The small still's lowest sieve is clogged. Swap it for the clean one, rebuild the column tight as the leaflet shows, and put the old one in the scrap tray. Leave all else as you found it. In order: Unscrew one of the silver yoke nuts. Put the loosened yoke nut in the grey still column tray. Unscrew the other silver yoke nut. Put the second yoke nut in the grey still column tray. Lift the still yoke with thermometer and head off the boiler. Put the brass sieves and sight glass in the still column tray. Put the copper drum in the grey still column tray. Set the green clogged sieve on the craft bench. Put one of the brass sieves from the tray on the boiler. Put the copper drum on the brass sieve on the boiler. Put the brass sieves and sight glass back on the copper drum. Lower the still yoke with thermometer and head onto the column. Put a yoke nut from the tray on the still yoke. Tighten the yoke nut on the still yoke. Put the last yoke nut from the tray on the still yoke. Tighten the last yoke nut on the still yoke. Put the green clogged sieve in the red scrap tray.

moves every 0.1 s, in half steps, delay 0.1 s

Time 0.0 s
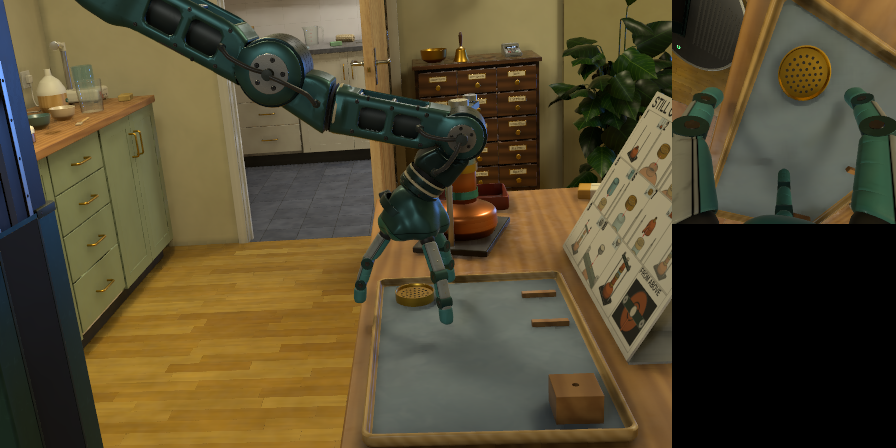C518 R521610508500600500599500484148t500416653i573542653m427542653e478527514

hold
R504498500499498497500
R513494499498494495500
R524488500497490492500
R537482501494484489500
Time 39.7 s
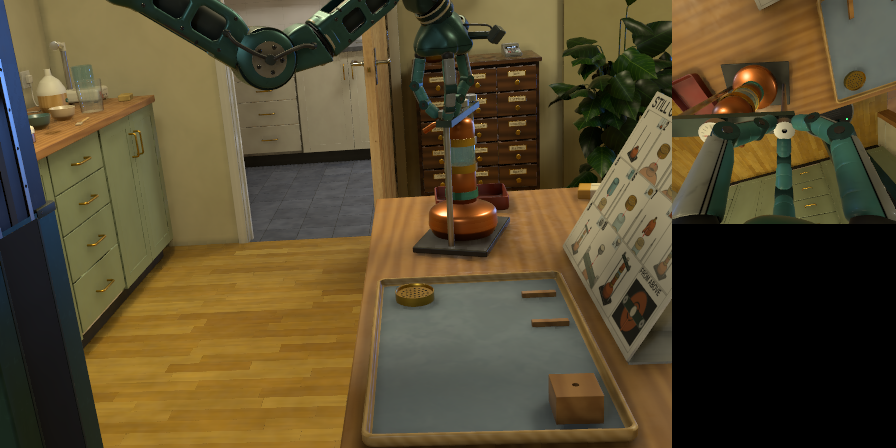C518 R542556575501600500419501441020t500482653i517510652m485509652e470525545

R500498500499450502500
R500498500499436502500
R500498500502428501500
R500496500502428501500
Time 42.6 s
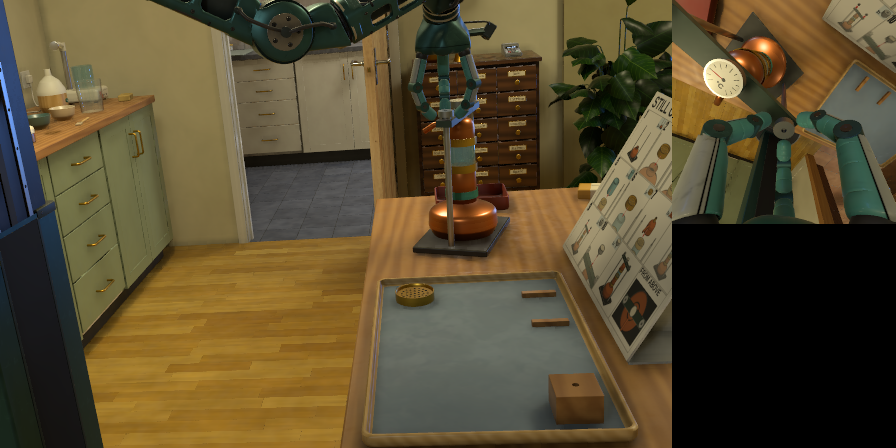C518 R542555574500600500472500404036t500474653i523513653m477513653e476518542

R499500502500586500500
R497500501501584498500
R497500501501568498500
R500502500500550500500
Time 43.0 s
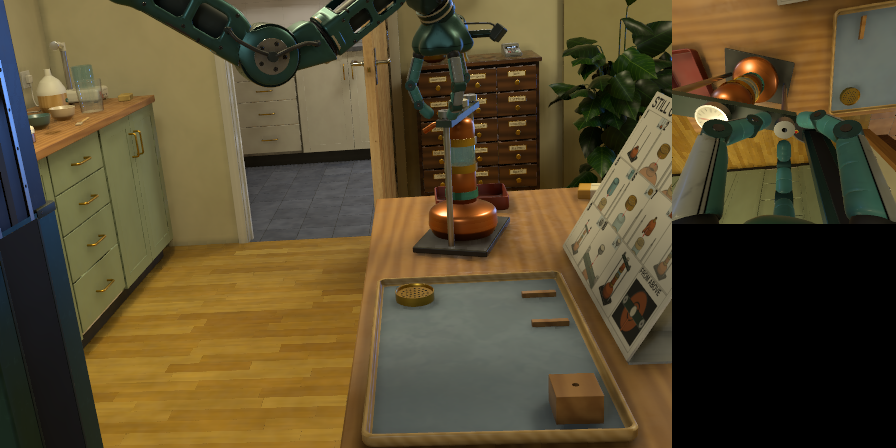C518 R541556575500600501424501435036t500474653i523513653m477513653e471525544

R502500501498528499500
hold
hold
hold
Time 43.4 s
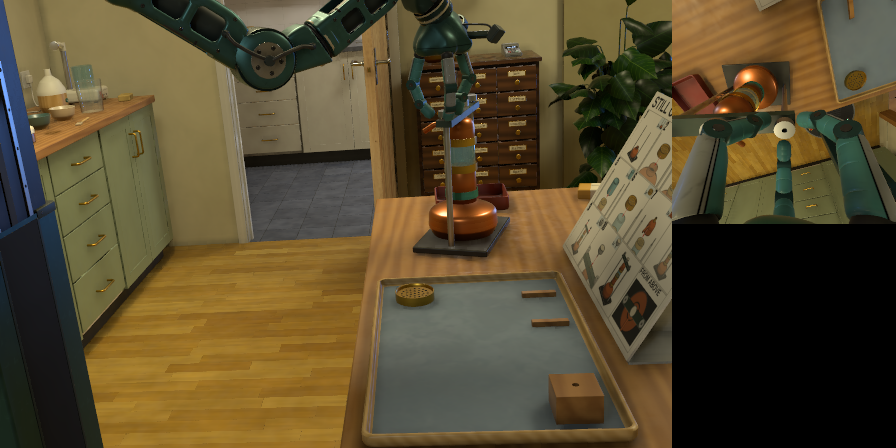C518 R542556575501600500417501444036t500474653i523513653m477513653e470525545

Rt500503500i497498500m503498500
Rt500506500i495497500m505497500
hold
Rt500506500i495497500m505497500
Rt500506500i495497500m505497500
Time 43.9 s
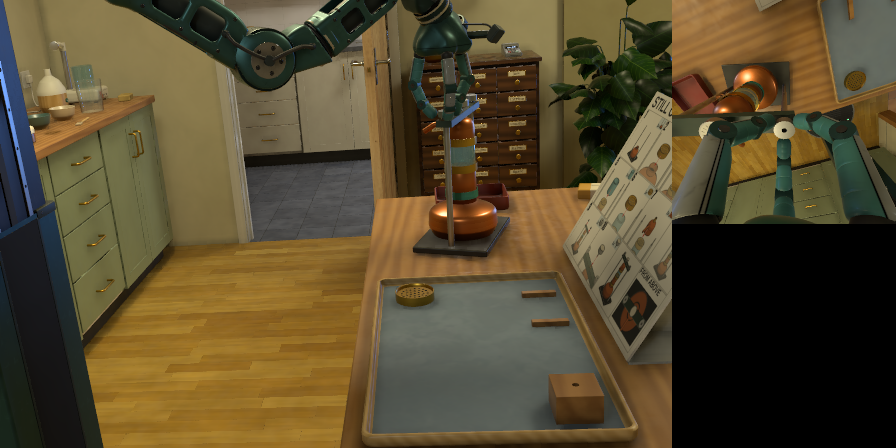C518 R542556575501600500417501444025t500480653i518511653m482511653e470525545

Rt500501500i499499500m505497500
R498500499500498500500m503498499
R498500499499486502500t500507497i492495496m507496496
R500500500499470502500t500512495i486492493m511494494
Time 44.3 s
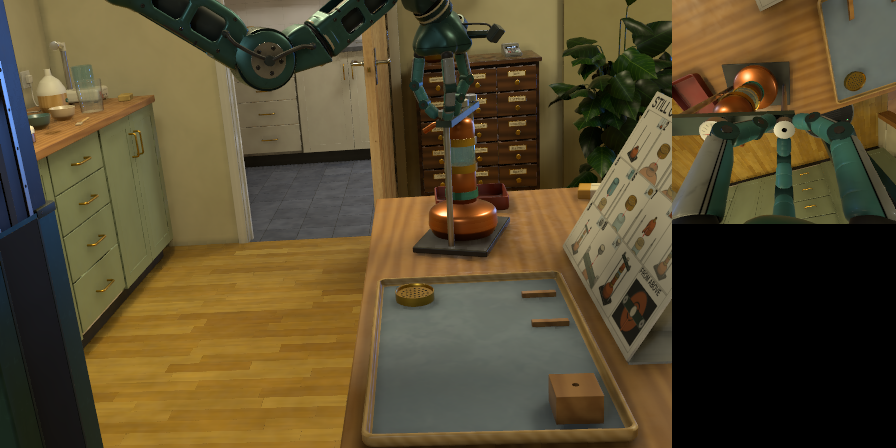C518 R541556575501600500419500441022t500480653i518510653m485509653e470525545

R500500500502450501500t500513495i486491493m511494494
R501498498502436501500t500511495
R501498498500428500500
R500498500500428500500
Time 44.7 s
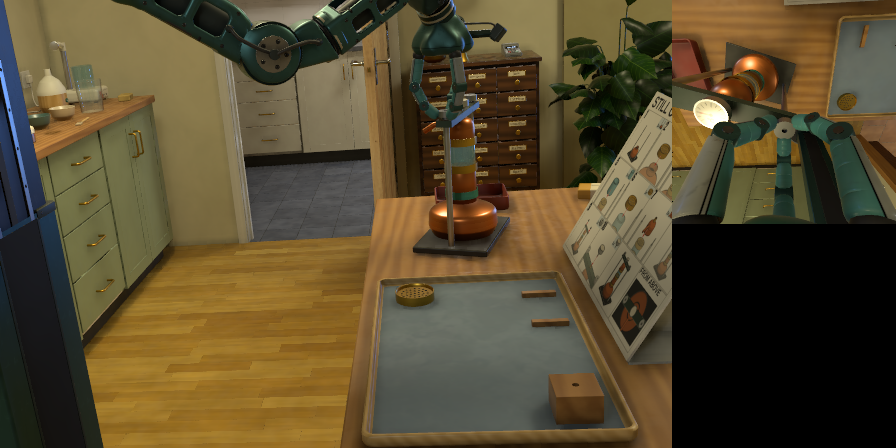C518 R542556575500600500450500413020t500482653i517510653m485509653e474522543

R500498500500428500500t500512495i485491492m513493493
R500498500502428501500t500513494i484490491m514492492
R500496500502428501500t500510495i487492493m511493494
R500496500500426500500i487492493
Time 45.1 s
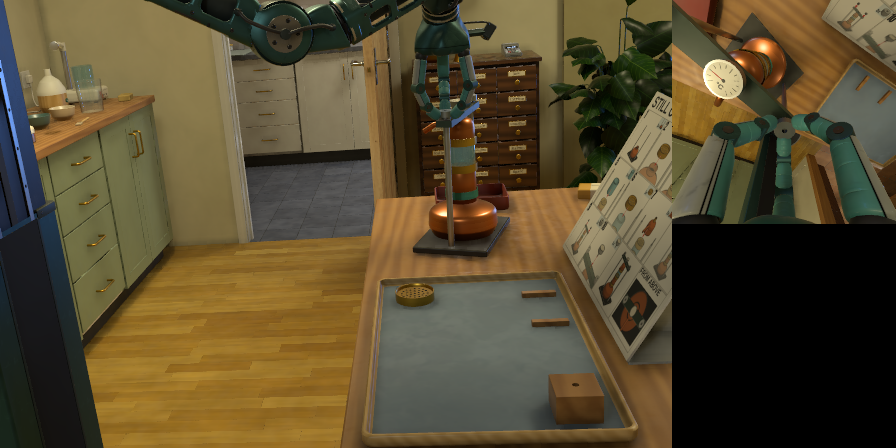C518 R542556574500600500500500400020t500482653i517510653m485509652e479514542

R500496500500426500500i487492493
R500496500500430500500t500512495i485491492m513492493
R500496500500442500500t500513494i484490491m515492492
R500496500500458500500t500514494i482489490m516491491
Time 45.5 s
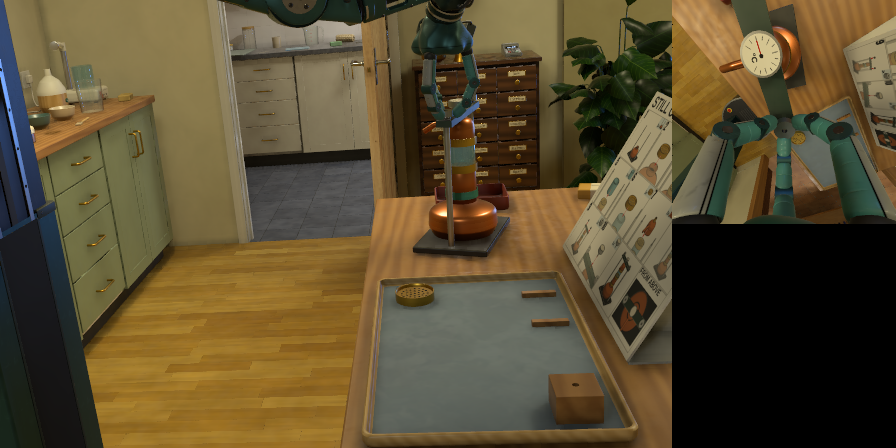C518 R542555574500600500547500412020t500482653i517510653m485509652e486500543

R499496502500476500500i482489490
Ri483489490
Ri483489490
hold
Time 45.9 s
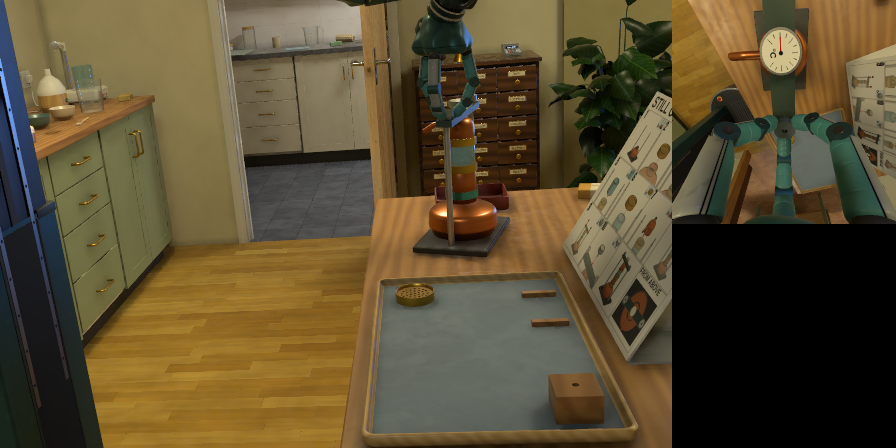C518 R542555574500600500556500417020t500482653i517510653m485509652e487494544

Rt500510495i487491493m512493493
R500498500t500504499i495497498m504497498
R500500500t500499500i501500500m499500500
Rt500499500i501501500
R500502500500504500500t500498500i502501500m499501500
R500502500500518500500t500498500m498501500
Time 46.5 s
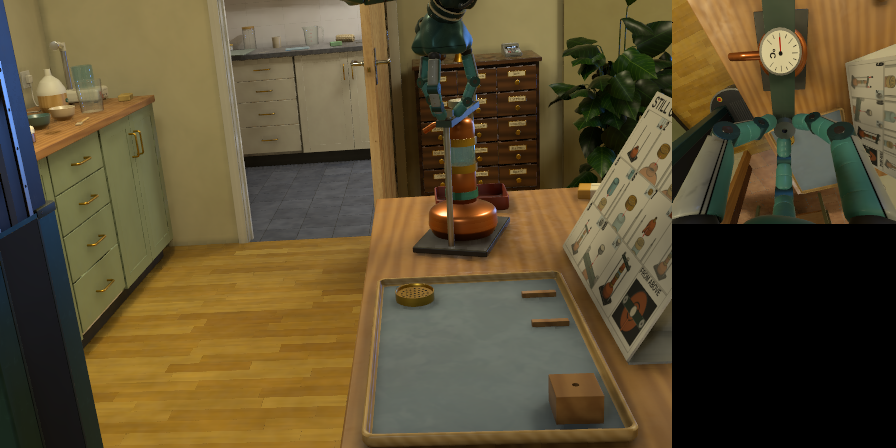C518 R542555574500600500556500417024t500480653i518511653m483510653e487494544

R500502500500536500500t500495499i504502499m495503499
R498502499500558500500t500494499i504503499m494504499
R498500499500576500500m496503500
R498500499500586500500i502501500
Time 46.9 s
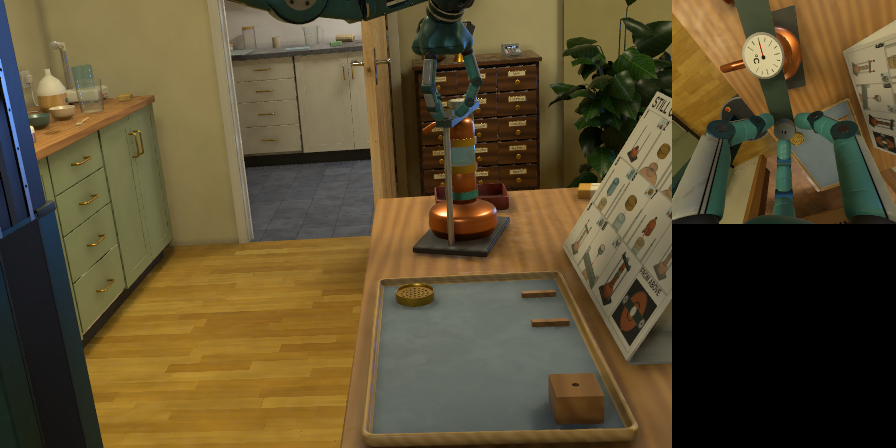C518 R542556574500600500527500404034t500475652i522512652m478513652e482509542

R500500500500588500500
R499502502500588500500
R499502502500588500500
R499500502501586498500
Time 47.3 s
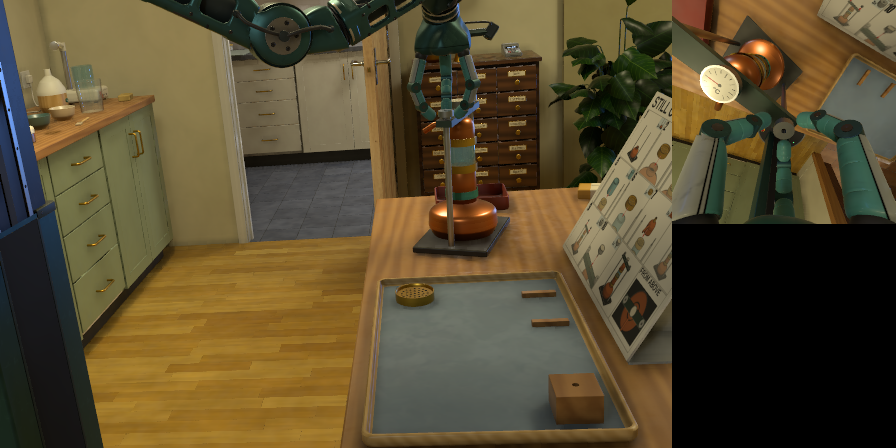C518 R542556574500600500465500406036t500474652i523513652m477513653e475521542

R500500500501584498500
R499500502500570500500
R500500500500550500500
R500500500500526500500
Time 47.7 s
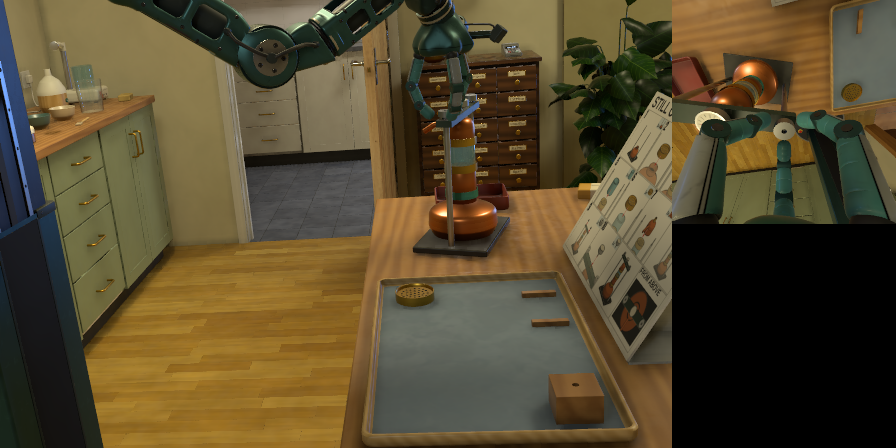C518 R542556575500600500421500438036t500474652i523513652m477513653e471525545

hold
hold
R500500500498500499500t500502500i498499500m503498500
Rt500504500i496498500m505497500
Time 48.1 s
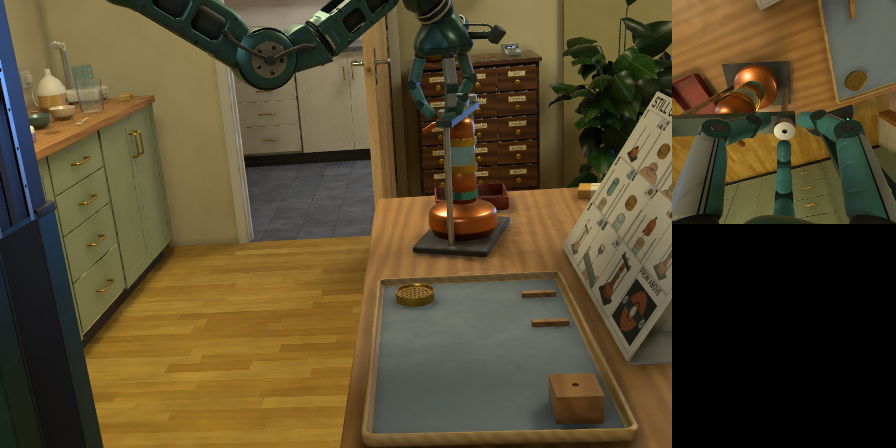C518 R542556575500600500417500444036t500474652i523513652m477513653e470525545

R499500502500500500500t500504500
Rt500504500i496498500m505497499
Rt500504500i496498500m505497499
Rt500504500i496498500m505497500
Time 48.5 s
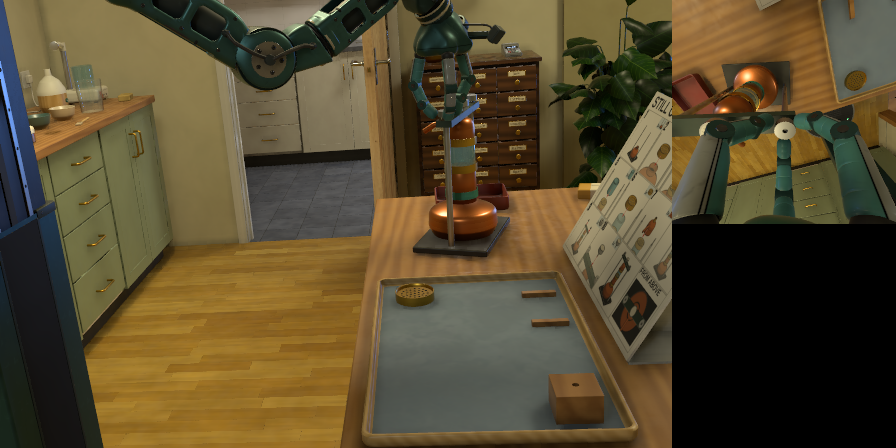C518 R542556575500600500417500444026t500478652i519511653m482510652e470525545

Rt500504500i500500499
Rt500499500i499499499m501500499
Rt500504498i492495496m507496496
Rt500509496i486492494m512493493
R501500498500498500500
R501500498500486500500
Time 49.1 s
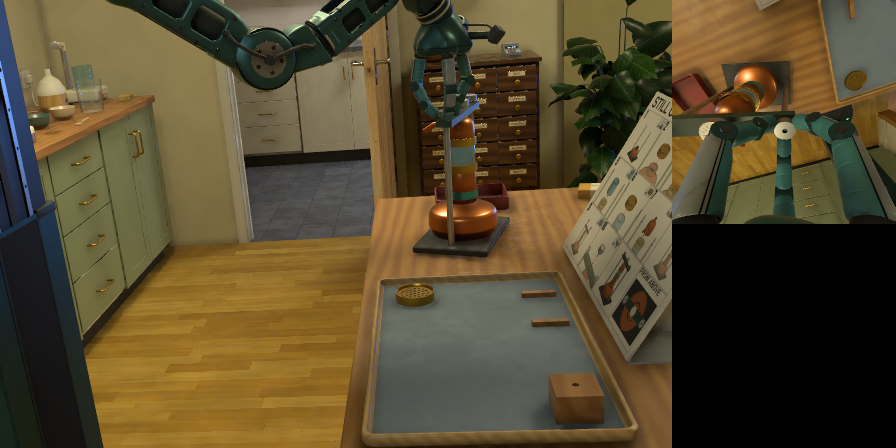C518 R542556575500600500417500444020t500482652i517510652m485509652e470525545

R500498500500470500500m512493494
R498498499500450500500t500508496
R499498497500436500500i487493493
R499498497500428500500t500509496
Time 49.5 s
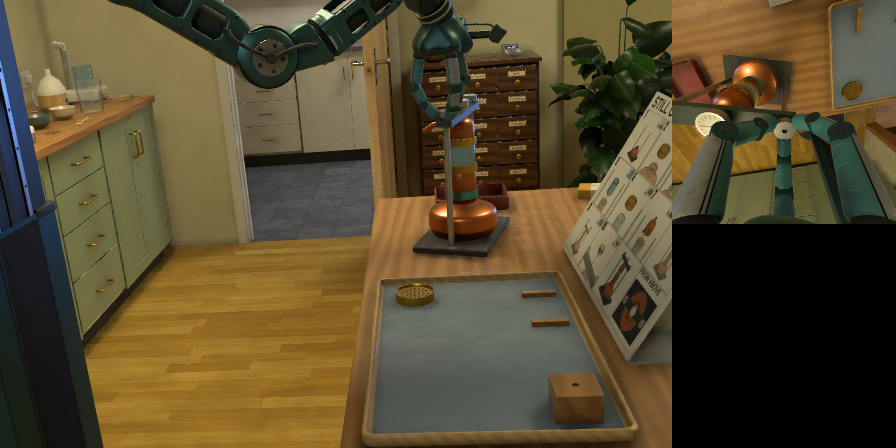C518 R542556575500600500434500424020t500481652i517510652m485509652e472523543

R501496498500428500500t500510495i485492492m514492492
R500496500502428501500t500512494i484491491m515491491
R500496500502428501500t500512495
R500496500500426500500t500511495
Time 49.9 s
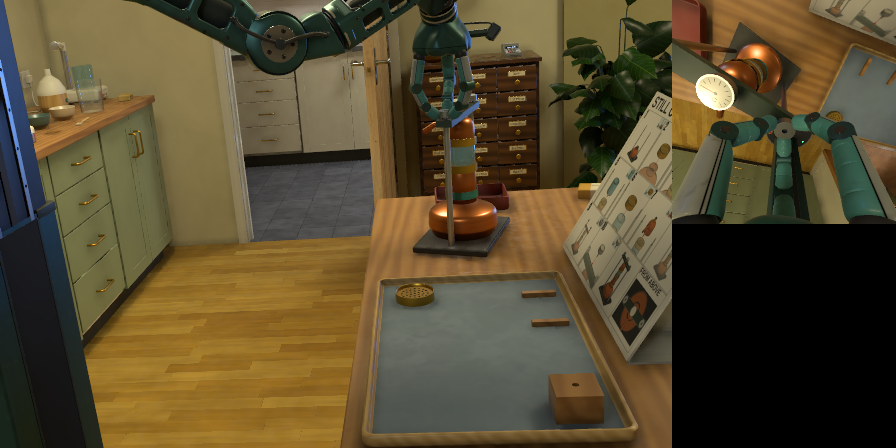C518 R542556574500600500487500401020t500482651i517510652m485509652e478516542

R500494500500426500500
R502494501500428500500
R502496501500430500500
R502494501500442500500
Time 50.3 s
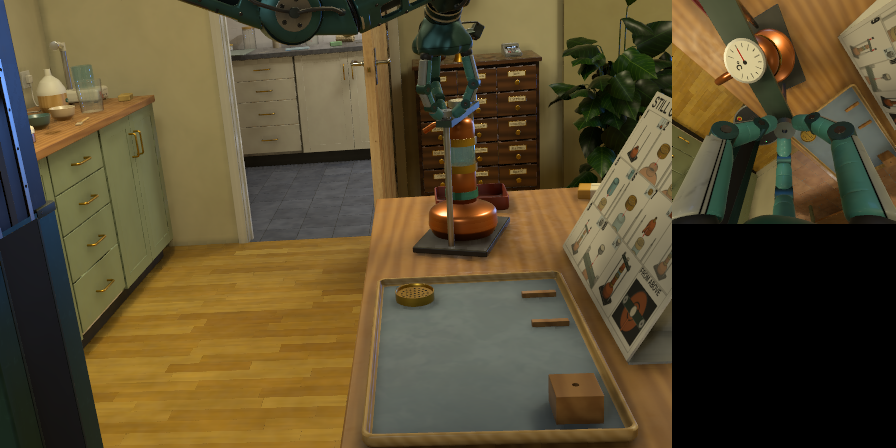C518 R542556574500600500538500408020t500482652i517510652m485509652e484503543

R501494503500458500500
R499494502500476500500
hold
hold
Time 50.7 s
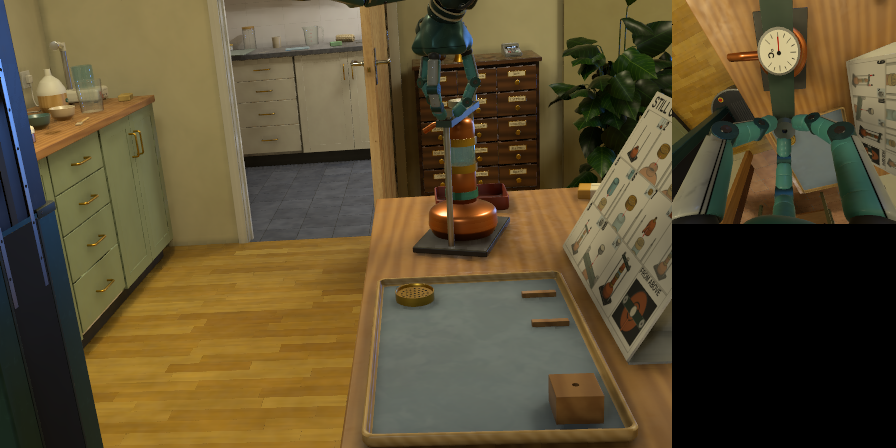C518 R542556574500600500556500417020t500482652i517510652m485509652e487494544

hold
R499498502t500506498i491495496m508495496
R499500502t500499500i499500500m501500500
Ri501500500m499500500
R499500502500504500500t500498500i501501500m499501500
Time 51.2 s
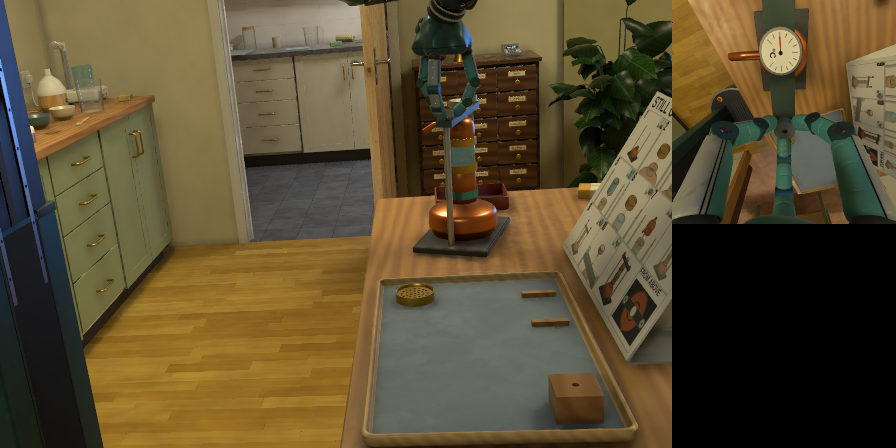C518 R542555574500600500556500417022t500481652i518510653m484509653e488493544

R501500503500518500500t500498499i502501499m499501499
R500502500500536500500t500497500i502501499m499501499
R501502498500560500500t500495500i504502500m495503499
R499502497500576500500m495503500
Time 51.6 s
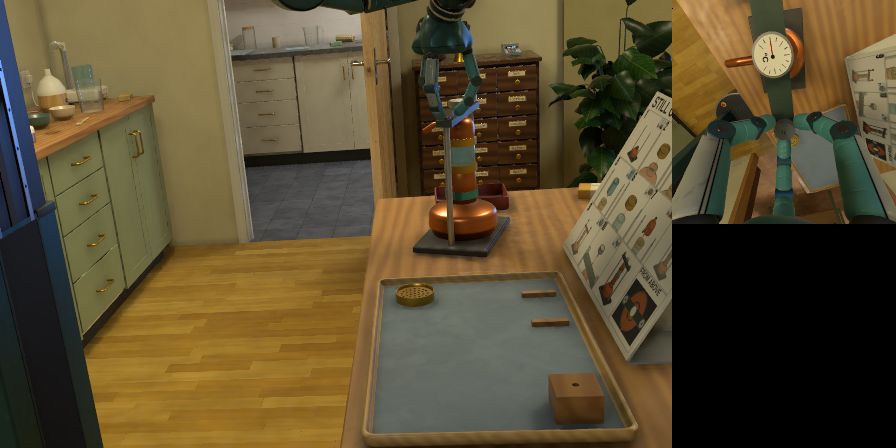C518 R542555575500600500540500408027t500478652i519511652m481511652e484504543

R498500499500586500500t500497501
R498500499500588500500m499501500
R499500502500588500500
R499502502500586500500t500499500
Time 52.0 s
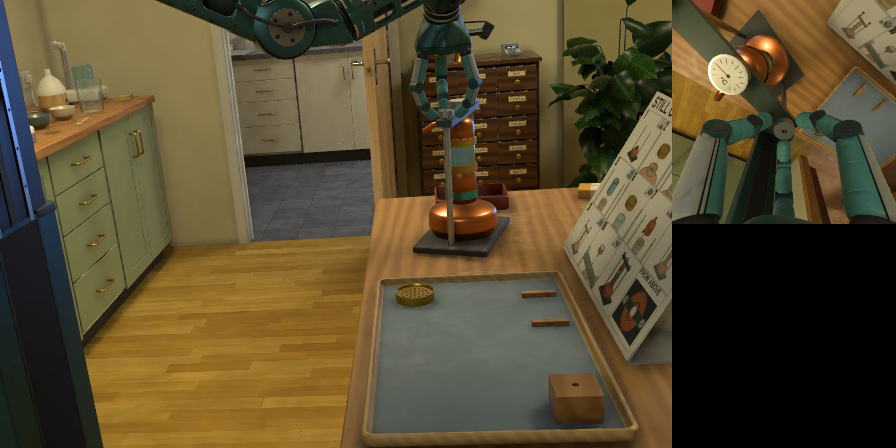C518 R542555574500600500480500402035t500474653i522513652m477513652e477518542

R497502501500586500500
R498500499501584498500
R500500500501570498500
R500500500500550500500
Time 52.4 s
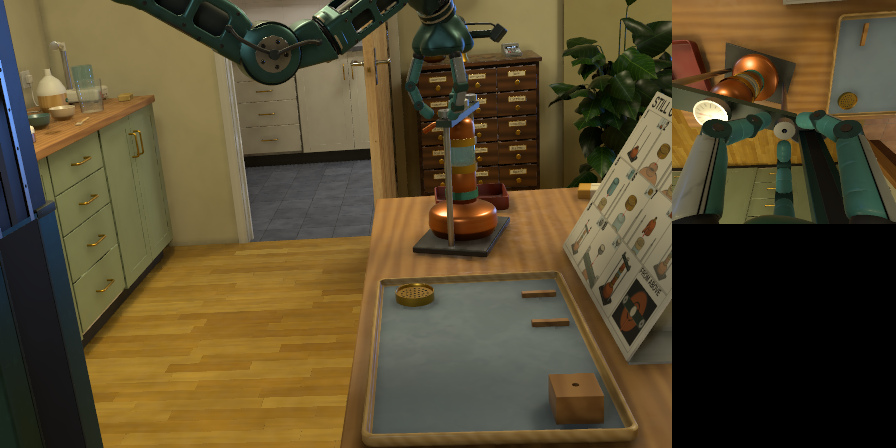C518 R542556574500600500428501431036t500474652i522513652m477513652e471525544

R499500502499528502500
hold
R500500500
hold
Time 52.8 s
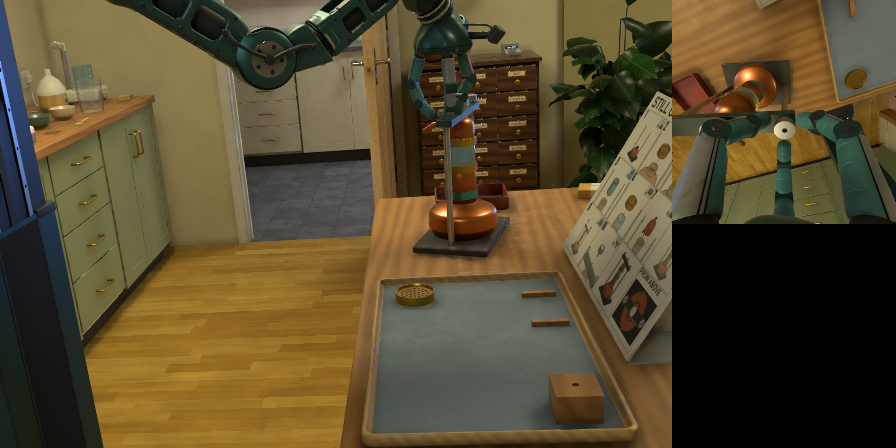C518 R542556575500600500417500445036t500474652i522513652m477513652e470525545

Rt500503500i498499500m502499500
Rt500505500i496498500m504498500
Rt500505500
Rt500505500i496498500m504498500
Rt500505500i496498500m504498500
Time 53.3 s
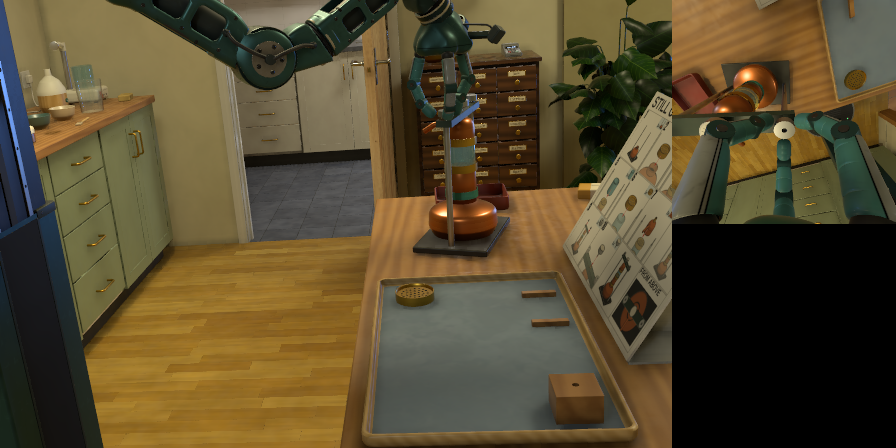C518 R542556575500600500417500444028t500478652i519511652m480511652e470525545

Rt500505500i496498500m504498500
R500500500500498500500t500500499i501500500m504498500
R500500500500486500500t500499499m504498500
R500500500500470500500t500505498i495497498m503498499
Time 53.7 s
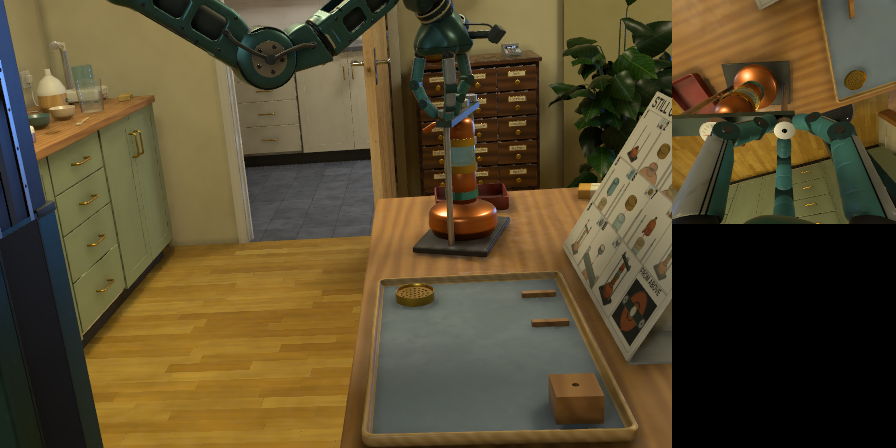C518 R542555575500600500418500443023t500480653i518511653m484509653e471525545

R501500498500450500500t500510497i488493495m507496496
R501498498500436500500t500512496i486492494m511494494
R501498498500428500500i486492493m512493493
R501498498500426500500i487493494m511494494
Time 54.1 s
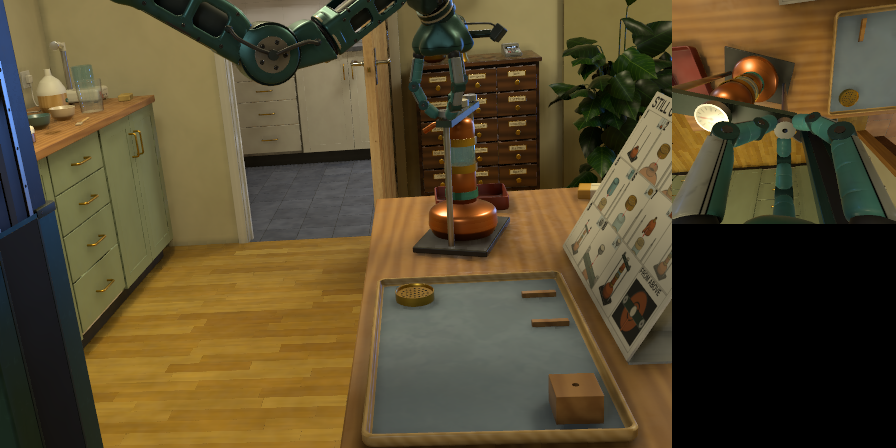C518 R542556575500600500444500417021t500482652i517510653m485509652e474522543

R501498498500428500500i486492493
R501498498502428501500t500512495i485492492m513493493
R501498498502428501500t500513494i483491491m515492492
R500496500502428501500t500514493i482490490m515491491
